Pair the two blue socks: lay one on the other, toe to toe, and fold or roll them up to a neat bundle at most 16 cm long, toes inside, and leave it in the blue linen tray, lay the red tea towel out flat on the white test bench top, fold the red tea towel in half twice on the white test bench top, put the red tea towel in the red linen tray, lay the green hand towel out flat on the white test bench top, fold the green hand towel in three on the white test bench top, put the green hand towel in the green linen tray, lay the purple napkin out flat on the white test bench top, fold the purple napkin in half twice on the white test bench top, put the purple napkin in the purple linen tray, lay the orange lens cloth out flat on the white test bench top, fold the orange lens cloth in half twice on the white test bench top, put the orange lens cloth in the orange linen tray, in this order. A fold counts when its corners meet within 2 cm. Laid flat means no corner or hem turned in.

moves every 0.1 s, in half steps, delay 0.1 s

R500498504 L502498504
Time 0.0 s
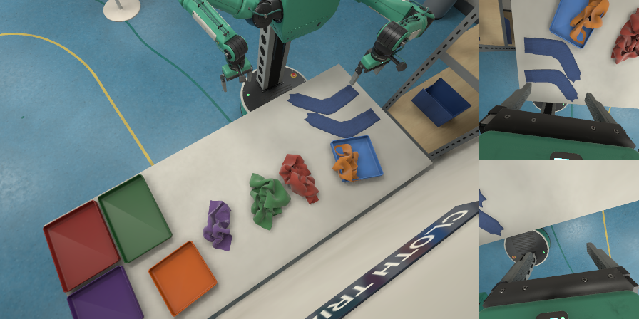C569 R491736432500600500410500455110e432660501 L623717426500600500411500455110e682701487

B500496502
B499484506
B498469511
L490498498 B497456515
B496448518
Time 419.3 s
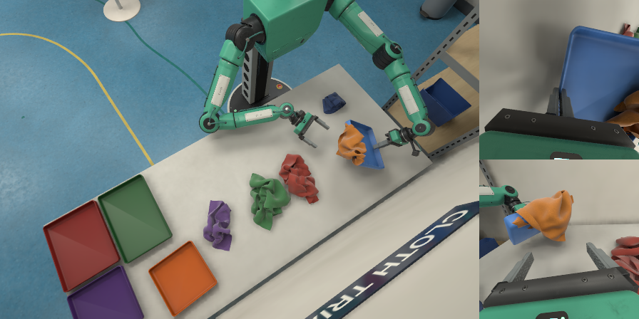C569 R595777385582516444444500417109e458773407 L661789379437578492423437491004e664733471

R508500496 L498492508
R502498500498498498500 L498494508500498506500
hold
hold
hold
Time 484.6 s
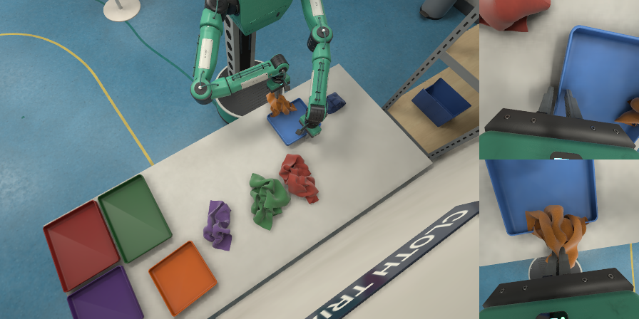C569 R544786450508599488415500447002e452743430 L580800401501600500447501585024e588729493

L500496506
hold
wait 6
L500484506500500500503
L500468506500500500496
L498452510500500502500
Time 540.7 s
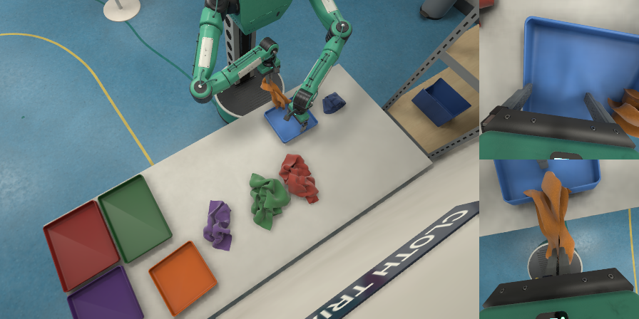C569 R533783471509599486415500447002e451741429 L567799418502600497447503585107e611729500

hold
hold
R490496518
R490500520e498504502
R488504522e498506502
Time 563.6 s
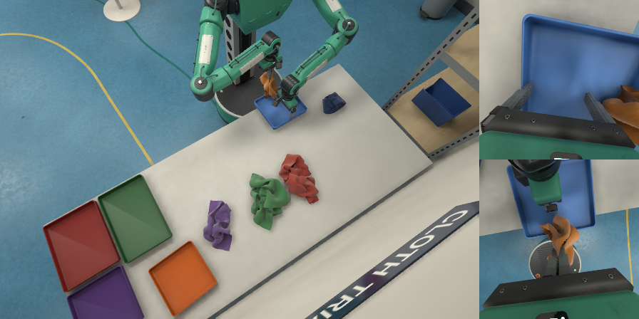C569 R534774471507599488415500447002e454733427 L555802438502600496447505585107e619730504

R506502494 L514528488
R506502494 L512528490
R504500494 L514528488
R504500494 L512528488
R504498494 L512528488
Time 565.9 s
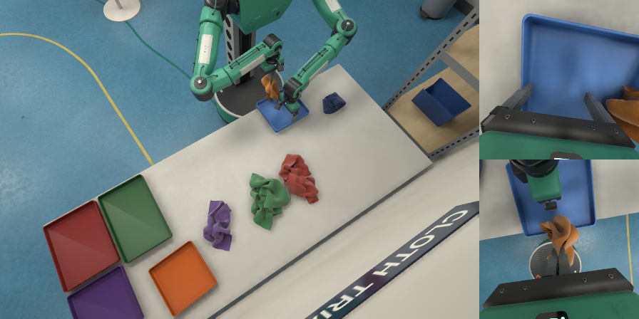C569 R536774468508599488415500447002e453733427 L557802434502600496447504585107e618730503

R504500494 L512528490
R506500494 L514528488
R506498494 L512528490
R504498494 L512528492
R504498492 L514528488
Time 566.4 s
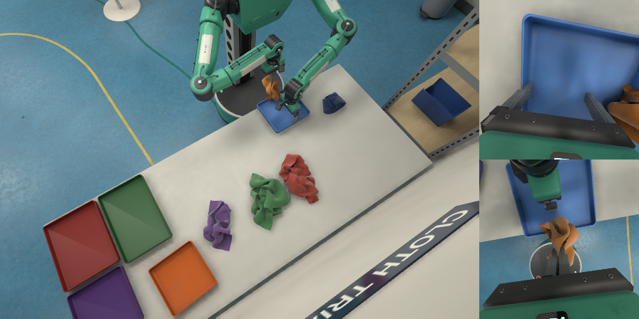C569 R537774466508599488415500447002e453733427 L558802433502600496447504585107e618730503

R506500492 L514528488
L512528490
R504498498
hold
hold
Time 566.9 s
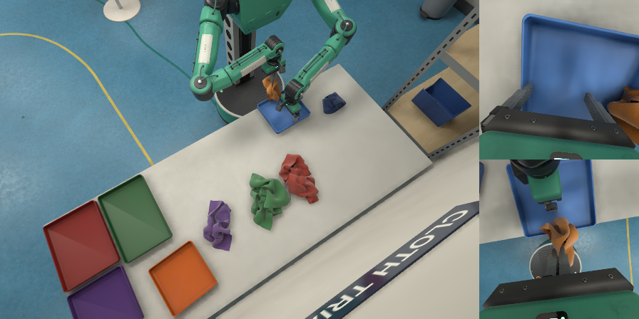C569 R537774465508599488415500447002e454733427 L559802432502600496447504585107e617730503

hold
hold
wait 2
R502498496 L514528488
hold
R504500494 L516528486
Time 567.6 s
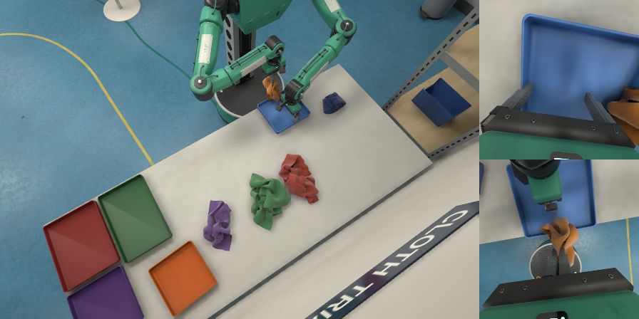C569 R537774465508599488415500447002e454733427 L559802432502600496447504585107e617730503

R506500492 L518528482
R506498492 L520528480
R506498490 L522528478
R508500490 L524528476
R508500490 L526528474
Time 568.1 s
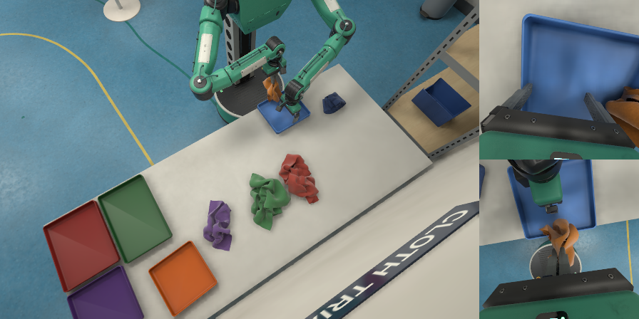C569 R538774463508599488415500447002e454733427 L559802431502600497447504585107e616731503

L526528472
R504500494
L526528476
hold
hold
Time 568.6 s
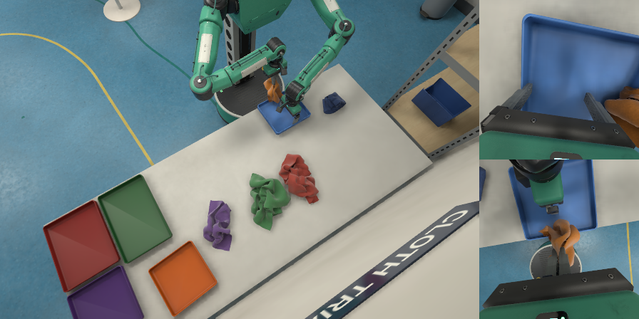C569 R539774462508599488415500447002e454733427 L559801430501600498448502585107e616731502

hold
hold
R504500496
hold
R504502496
hold
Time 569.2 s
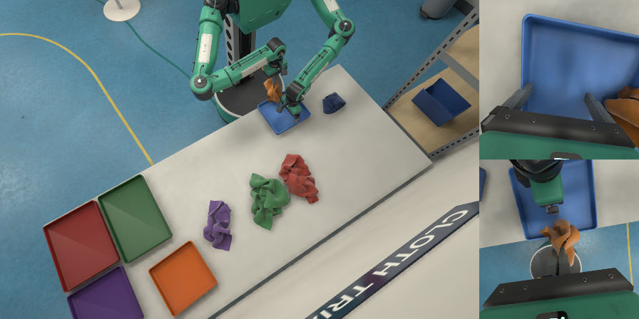C569 R539774462508599488415500447002e454733427 L559801430501600498447502585107e616731502

hold
hold
hold
hold
hold
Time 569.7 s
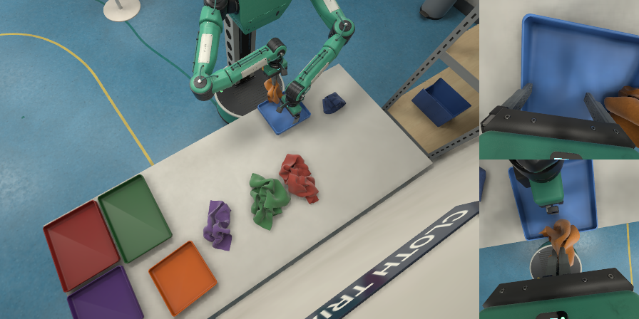C569 R539774462508599488415500447002e454733427 L559801430501600498447502585107e616731502

hold
hold
hold
hold
hold
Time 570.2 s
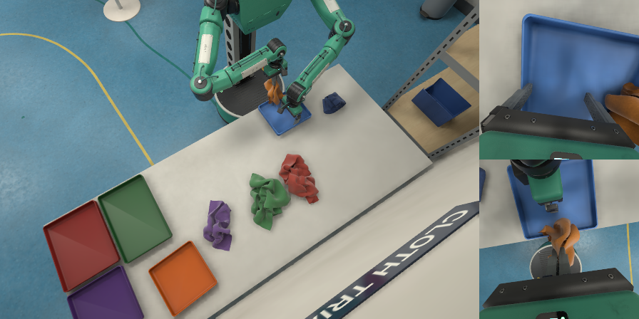C569 R539775462508599488415500447002e454733427 L560801429501600498447502585107e616731502

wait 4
R502496500
hold
R502494500
R500492502
R500490504
R500492502
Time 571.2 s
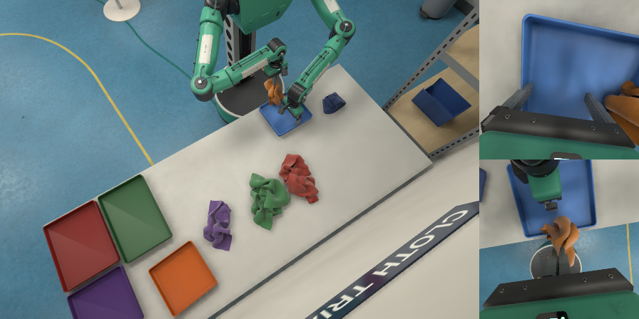C569 R539774462508599488415500447002e454732427 L561801428501600497447503585107e616731502

hold
hold
hold
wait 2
R500496502
R500494502
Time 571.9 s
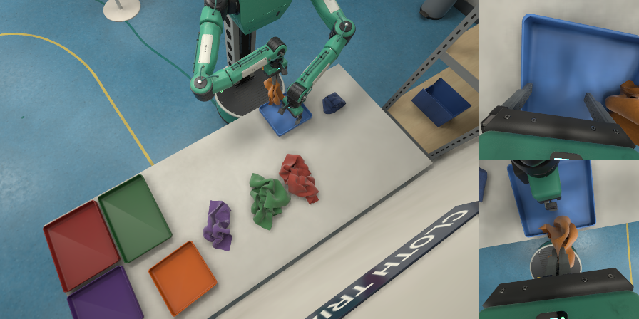C569 R539773462508599488415500447002e454732427 L561801428501600497447503585107e616731502

R502492502
R502492502
R502492502
R500492502
hold
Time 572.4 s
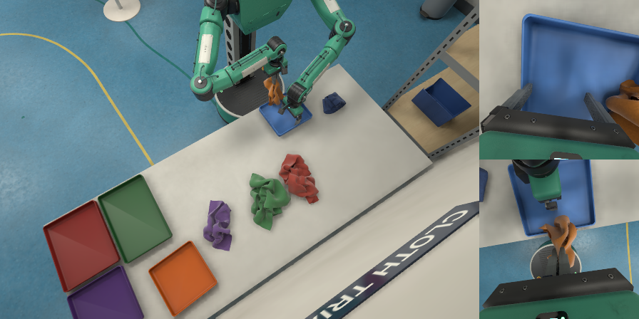C569 R539772462507599488415500447002e454732427 L561801428501600497447503585107e616731502

hold
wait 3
R502492502
Re502490498
R500490502
R500488504
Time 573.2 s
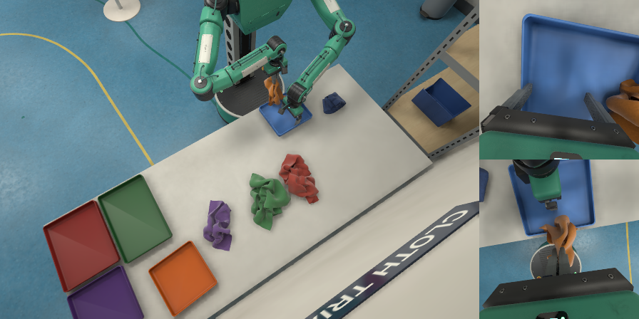C569 R539772462507599488415500447002e454730426 L561801428501600497447503585107e616731502

R500488504
R500490502
hold
hold
hold
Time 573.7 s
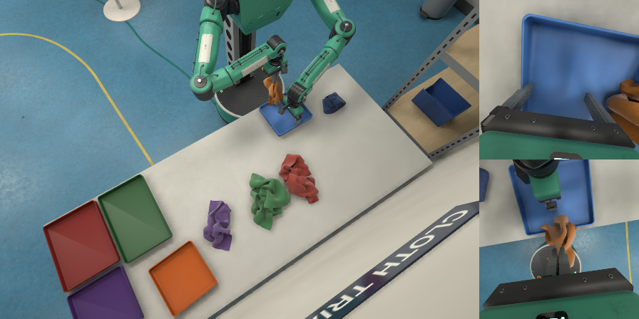C569 R539771462507599488415500447002e454730426 L561801428501600497447503585107e616731502

hold
hold
hold
hold
hold
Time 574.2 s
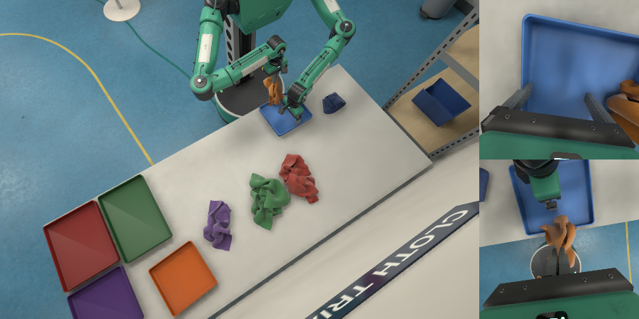C569 R539771462507599488415500447002e454730426 L561801428501600497447503585107e616730502

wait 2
R502496496494500496500
R504500486488500492500
R504506476480500488500
R504512470476500484500
R504516468474500484500
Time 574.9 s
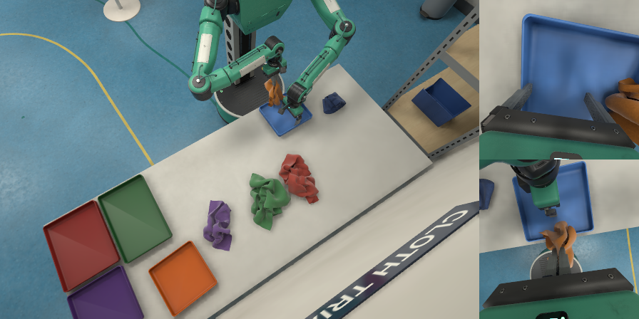C569 R540773459514597478415500447002e452731427 L561802428501600497447503585107e616730502

R502516466474500484500
R502516466476500486500
R500518468480500488500
R500518468482500490500
R498520466484500490500
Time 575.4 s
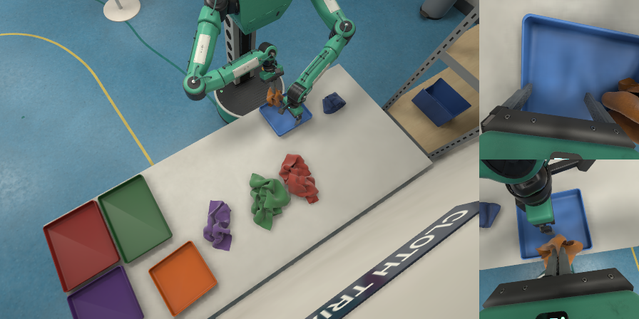C569 R540778449526587458415500447002e444734429 L561802428501600497447503585107e616731502

R498520466484500490500
R498520466484500490500
R498520468484500490500e474506508
R498520468484500490500
R500522468486500492500
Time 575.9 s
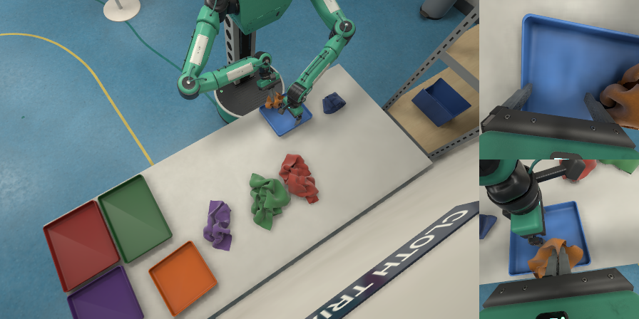C569 R539783441533579448416500446002e437737431 L561802428501600497447503585107e616731502

R500524466488502492500
R500526466488502492500
R500526472488502494500
R498520476490502496500
R500516482492502496500
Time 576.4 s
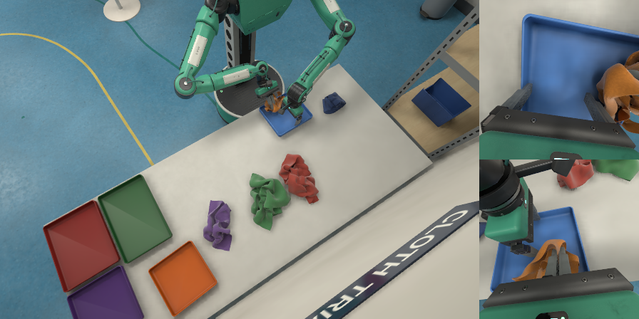C569 R539790434538571441416500447002e432740434 L561802428501600497446504584107e616731502

R500510488
hold
hold
R502500494
hold
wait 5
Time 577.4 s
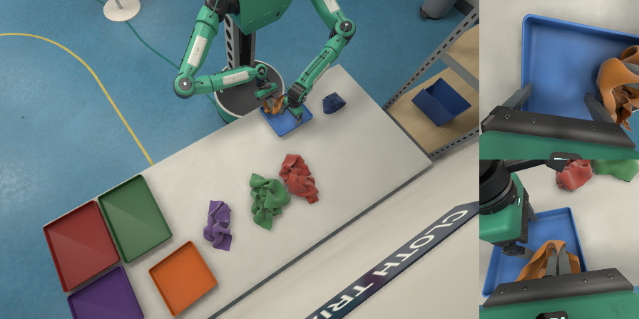C569 R538792433539569439415500447002e431741435 L562801427502600496447505584107e616731502

hold
hold
hold
hold
hold
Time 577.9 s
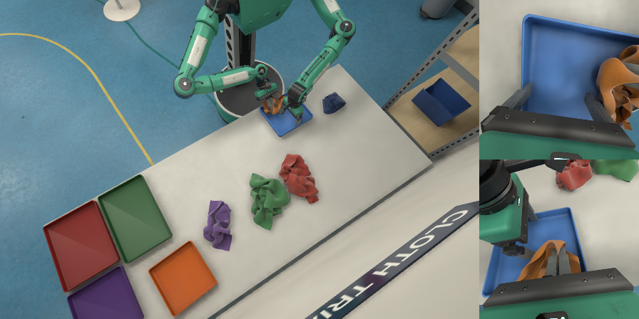C569 R538792433539569439415500447002e431741435 L562801427502600496447505584107e616731502

hold
hold
hold
hold
hold
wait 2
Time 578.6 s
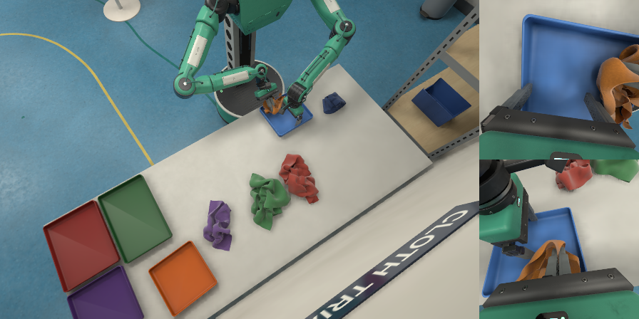C569 R538792433539569439415500447002e431741435 L562801427502600496447505584107e616731502

hold
R500498500500500500500
hold
R502500500
hold
R502500498500500500515
R502500496500500500512
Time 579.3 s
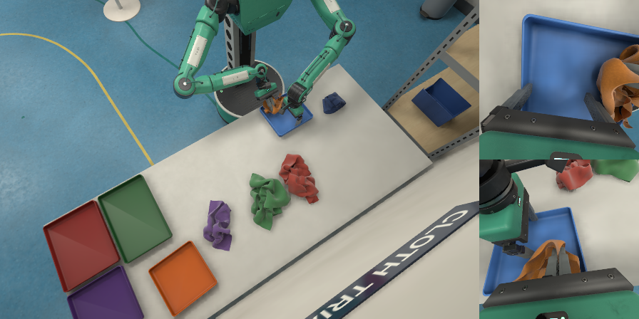C569 R538792433539569439416501446009e431741435 L562801427502600496447505585107e616731502

R502500494
R502500498498502502500
hold
R502500502500500500500
hold
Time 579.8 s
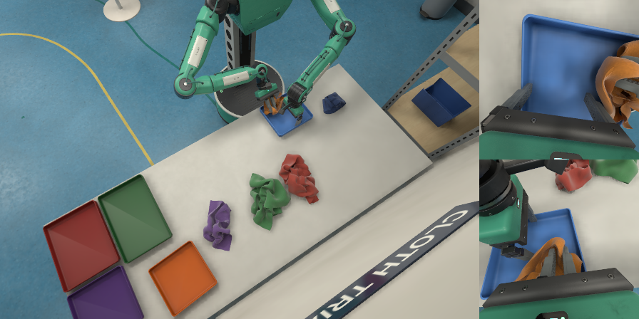C569 R539792432538569439415500447014e431741435 L562801427502600496447505585107e616731502

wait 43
R500498500500500500512
R500498502
R500496502500500500520
R498492504
R496488506500500500504
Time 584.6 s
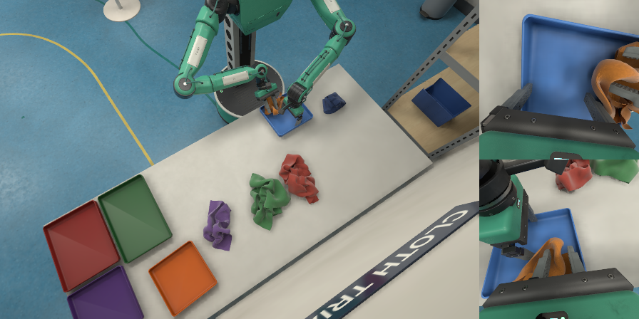C569 R538791432538569439415500447034e431741435 L562801427502600496447505585107e616731502

R498486512504500502500
R500484518508500506509
R502476526514500510500
R500470536520500514509
R502474542524500516500
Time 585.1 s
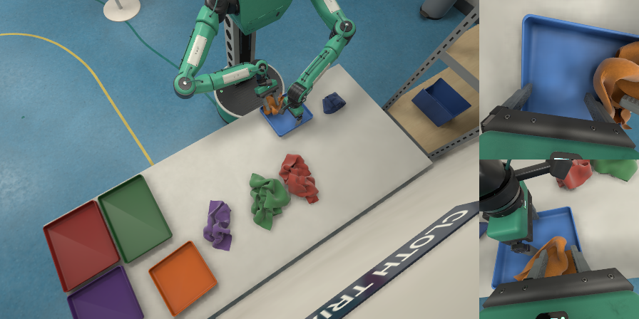C569 R538787436536574443415500447047e432739434 L562801427502600496447505585107e616731502

R506484544526500516510e538482482
R512492542526500516500
R516498544526500516510
R518500546526500516500
R520502544526502516511
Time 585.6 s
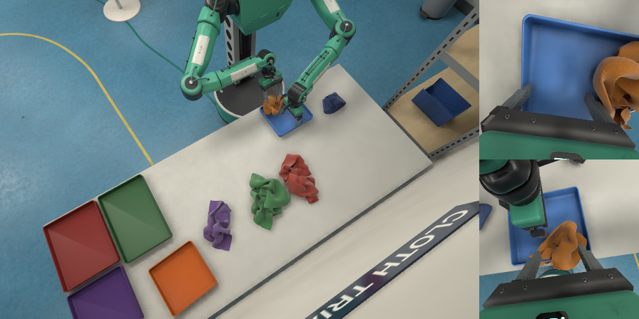C569 R540783449523591464415500447076e445736429 L562801427502600496447505585107e616731502

R520502544526500518500
R518502546526500516505
R514500540522500514500
R510500530516500510500
R506500516510500506500
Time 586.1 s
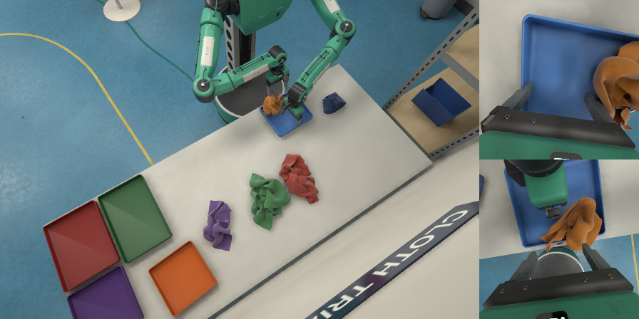C569 R544784459510598484415500447092e456737427 L562801427502600496447505585107e616731502

hold
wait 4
R500500502
hold
hold
hold
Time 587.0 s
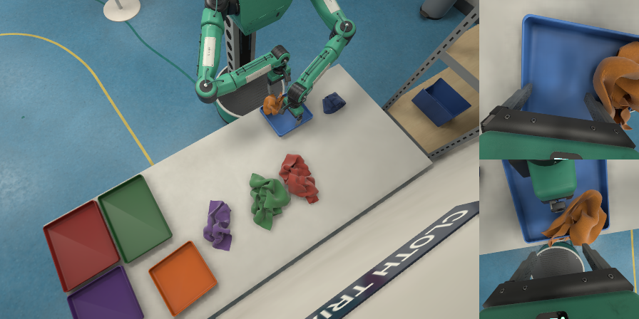C569 R545784461508599488415500447092e458738427 L562801427502600496447505585107e616731502

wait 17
R498506502502500502503
R496514506504500502495
R494522508506500504500
R494526510508500506497
R492528510510500506500
R492530510510500506500e496510504
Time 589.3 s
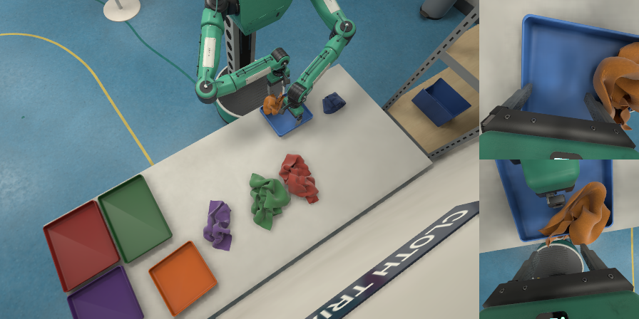C569 R544788462505600492415500447085e457740428 L562801427502600496447505585107e616731502

R492532508508500506500e498508504
R496532508508500504500
R500532502
R502532498502500502503
R504528494500500500503
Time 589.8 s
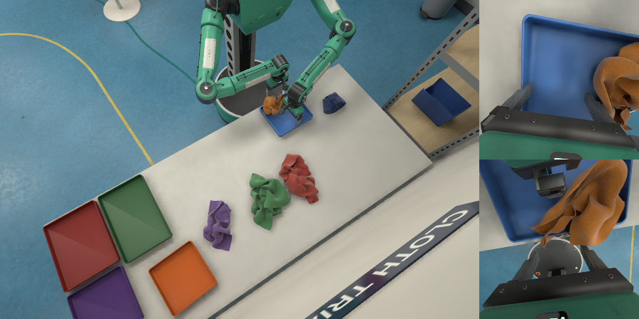C569 R542798464500600500415500447085e456744429 L562801427502600496447505585107e616731502

R506524490500500500494
R510516482
R516508478
R516502480
R514502480
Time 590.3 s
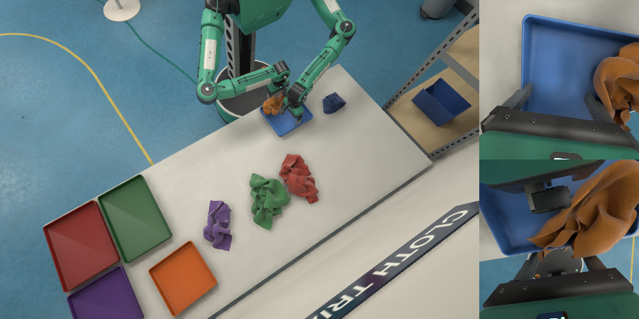C569 R544802461499600501415500447082e457746430 L562801427502600496447505584107e616731502

R514502482
hold
L500530506494502494500
R504500490
hold
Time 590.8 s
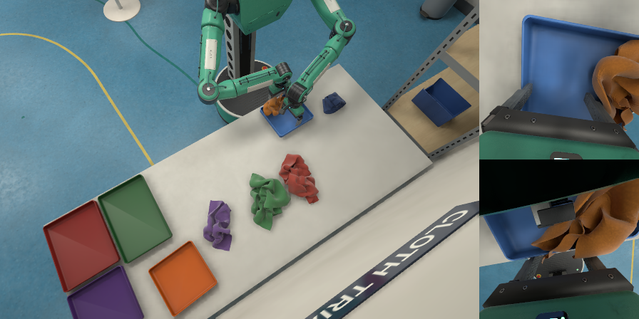C569 R546802459499600501414500449081e458746430 L562801427502600495446505584107e616730502

hold
hold
hold
hold
hold
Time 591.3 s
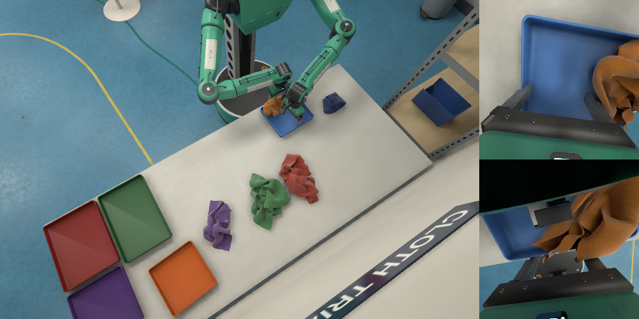C569 R546802459499600501414500449082e458746430 L562801427503600495446505584107e616730502

hold
hold
hold
hold
hold
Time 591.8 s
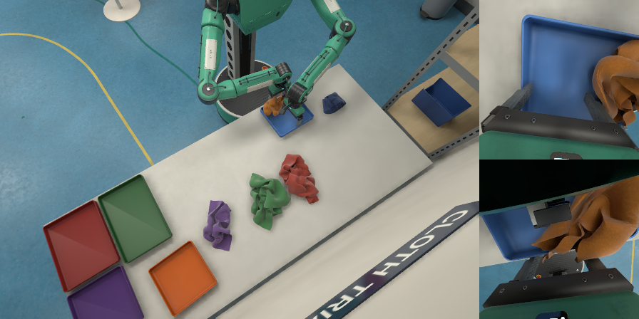C569 R545802459499600501414500449082e458746430 L563801427503600496446505584107e616730502

hold
R506500494498496498486
R506500494498496498472
R504500494
R502500496498496498490
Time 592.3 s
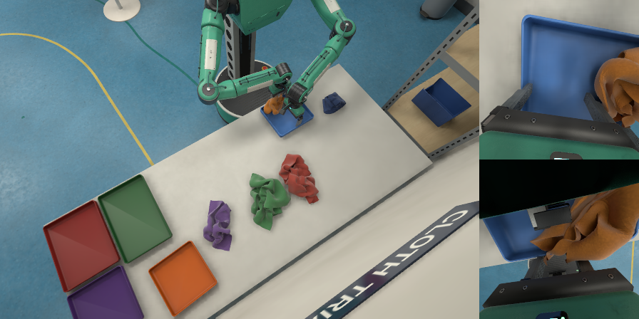C569 R546802459499600500414499448054e458746430 L563801427503600496446505584107e616730502

R504500496498496498490
R506498498500496498490
R506498498500498498490
R504498496500498498490
R504498498498498500490
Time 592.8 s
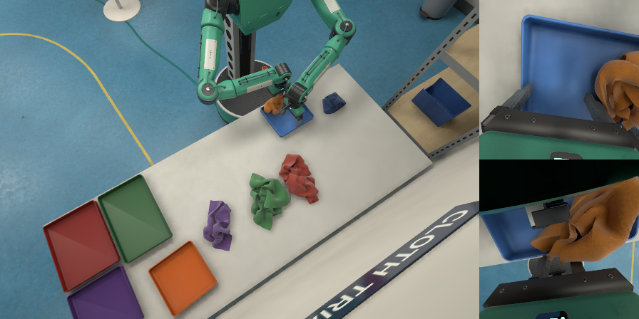C569 R545803459500600500415500448025e457746430 L563801427503600496447505584107e616730502

R508498498498498500490
R506498498500498500490
R502498496500498498492
R504500496498498498492
R508500500
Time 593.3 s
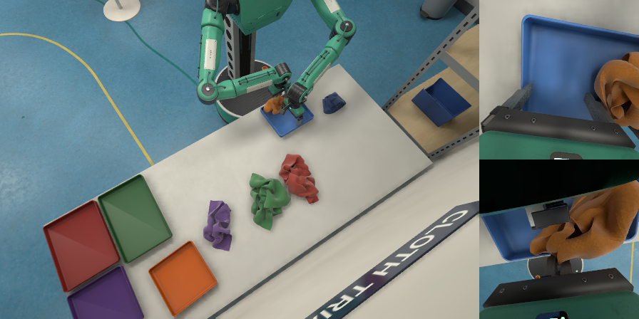C569 R545803458500600500415500447005e458746430 L563801427503600496447505584107e616730502

R506498498500500500495
R500498496
hold
R502500496
hold
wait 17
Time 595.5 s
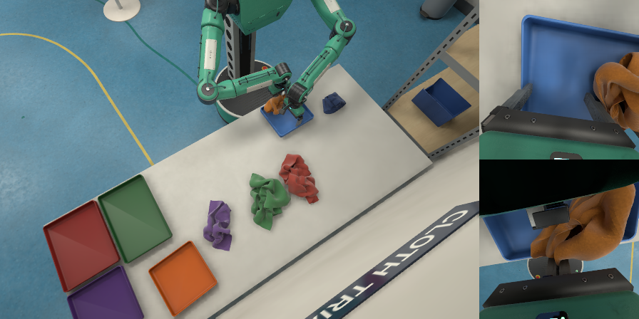C569 R545802458499600500415500447002e457745430 L563801427503600496447505584107e616730502

hold
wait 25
R502500498 L496526506
R500500500 L496524506494500496500
R500500502 L496520508496500496500
R498498504 L496514508496500496500
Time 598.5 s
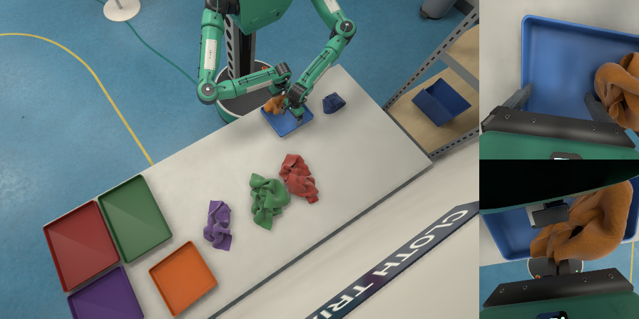C569 R545802459500600500415500447002e457746430 L563801427502600496447504585107e616730502

R496498508 L494508508498500498500
R496498508 L496504506
R498498508 L496500506498500500500
R498498506 L498498504
hold
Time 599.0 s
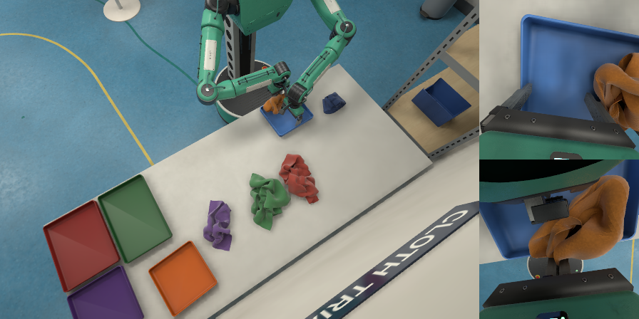C569 R544802460500600500415500447002e457746430 L562802428502600497447503585108e616731502

R500498504
hold
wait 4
R500498504 L502500502
hold
hold
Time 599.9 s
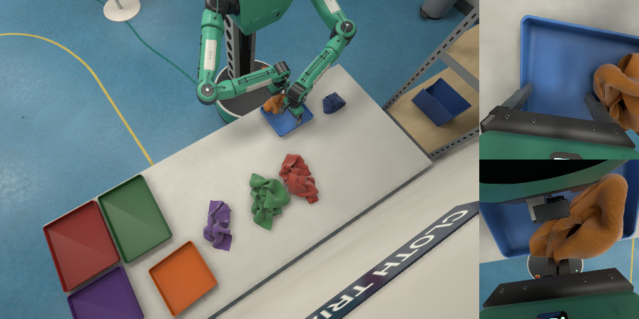C569 R544802460500600500415500447002e457746430 L562801428502600497447504585108e617730503

hold
R500500504
R498500506
R498498508
R498498508
R498498506
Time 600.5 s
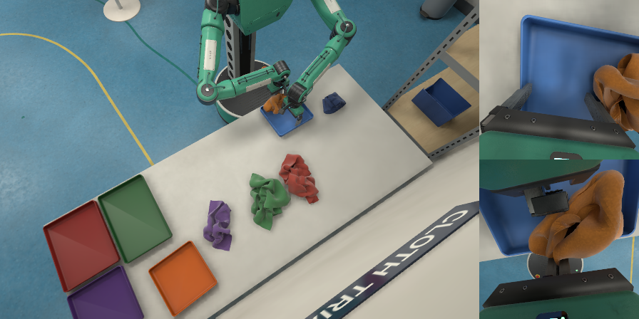C569 R544802461500600500415500447002e457746430 L562801428502600497447504585108e617731503

R498498506
hold
hold
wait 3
R500498504
hold
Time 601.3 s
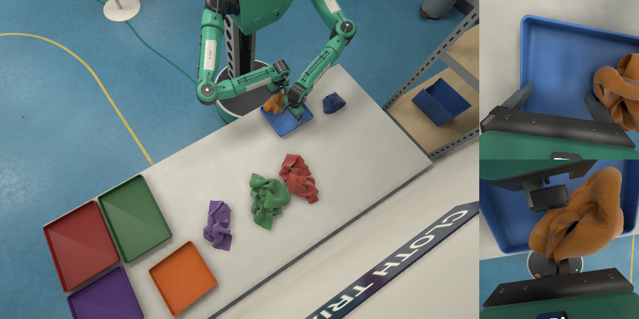C569 R543801462500600500415500447002e457746430 L562801428502600497447504585108e617731503

R498498506
R496498508
hold
R498498506
hold
